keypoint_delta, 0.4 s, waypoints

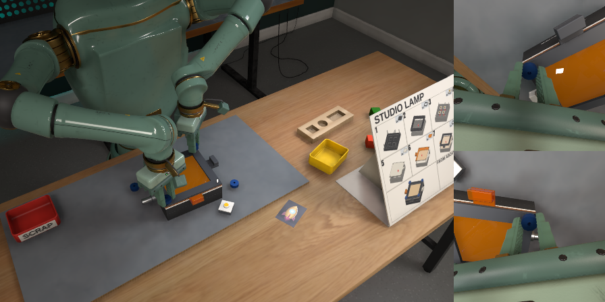R -154 740 617, 0 100 0, -64 0 -77, 22. L -97 740 809, -1 100 0, -25 0 -97, 22. Base. Camera 828, 0 69 73, 100 1 0

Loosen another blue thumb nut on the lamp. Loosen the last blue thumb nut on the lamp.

R500501501519500500480499499 L499499500483501491518501509 B500500500
